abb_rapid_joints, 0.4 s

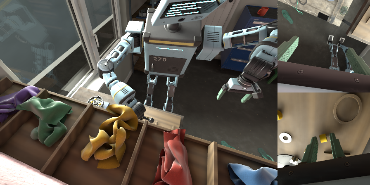R joints 105 24 -106 79 -92 71 -43, 547 -136 850, 0 0 -100, 99 16 0, 28. L joints -10 127 36 110 120 -80 38, 433 340 1122, 0 0 -100, 0 -100 0, 110. Torso joints 458. Base. Camera 940 -54 1685, -63 -12 -76, -18 98 -1
T_ROB_R: MoveAbsJ [104.9,24.0,-106.1,79.1,-91.5,71.0,-43.1], vmax, fine, tool0;
T_ROB_R: g_MoveTo 27.8;
T_ROB_L: MoveAbsJ [-10.2,127.1,36.2,109.6,119.9,-79.9,37.8], vmax, fine, tool0;
T_ROB_L: g_MoveTo 110.0;
Set_torso [457.9];
Set_base [0.0,0.0,0.0];

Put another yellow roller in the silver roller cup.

T_ROB_R: MoveAbsJ [105.6,24.3,-105.8,79.8,-91.1,71.7,-42.9], vmax, fine, tool0;
T_ROB_R: g_MoveTo 9.8;
Set_base [-0.1,0.1,0.0];
